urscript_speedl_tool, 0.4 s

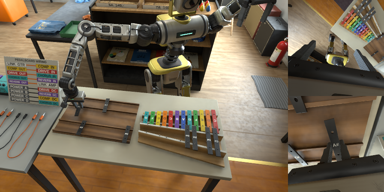R -385 810 737, 1 99 16, -100 0 3, 21. L 436 315 750, 0 100 0, -94 0 -34, 110. Base. Camera 852, 0 70 71, 100 0 0

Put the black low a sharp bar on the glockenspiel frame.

speedl(in_tool([0.039, -0.122, -0.159, 0.00, 0.03, 0.02]), a=5) # right
rq_move(254) # right
speedl(in_tool([0.000, 0.000, 0.000, 0.00, 0.00, 0.00]), a=5) # left
rq_move(0) # left
set_base([0.000, 0.000, 0.000])
